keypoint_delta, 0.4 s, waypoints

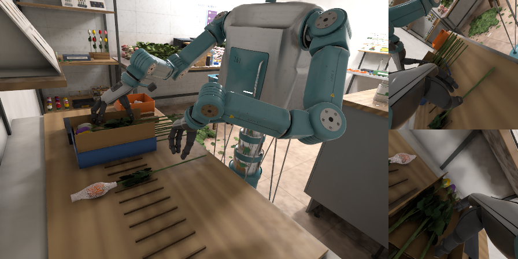R -254 311 681, -7 99 12, -87 0 -50, 96, tips 14 -12 123, 21 105 125, 4 107 126. L -18 350 560, -11 99 -8, 57 0 -82, 22, tips 15 -28 124, 21 -65 126, 4 -65 125. Base. Camera 1219, 3 43 90, 100 -7 0

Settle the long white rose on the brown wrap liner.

R498488503500501499500501499t502501500i500502500m500499500 L499511497497501505502501497t500500500i500501500m500500500 B500500500
